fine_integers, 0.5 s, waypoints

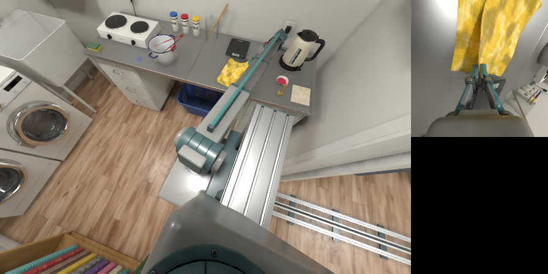R 27 -848 55, 52 24 -82, 74 34 58, 2. Base. Camera -23 119 825, 15 -33 -93, -92 -40 0
2675,-84778,5468,14628,22935,7280,191,0,0,0

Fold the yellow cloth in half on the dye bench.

772,-85023,4681,14422,23128,7315,2,12,0,-1
